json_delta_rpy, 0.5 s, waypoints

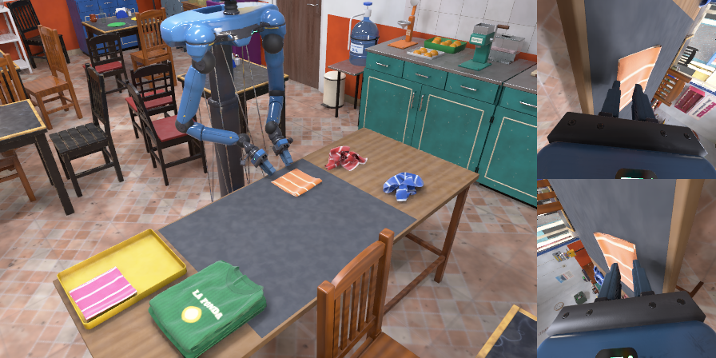R 383 -74 844, 80 17 -58, -59 0 -81, 24. L 376 52 844, 80 -17 -57, 58 0 81, 24. Base. Camera 1738 -1190 1981, -65 52 -56, 65 76 -3

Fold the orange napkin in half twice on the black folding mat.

{"right": {"position": {"x": -5.3, "y": 0.2, "z": 2.7}, "rotation": {"roll": 0.1, "pitch": 0.0, "yaw": 0.0}}, "left": {"position": {"x": -6.0, "y": 0.5, "z": 1.1}}, "base": {"forward": 0.7, "left": -0.1, "turn_left": 0.0}}
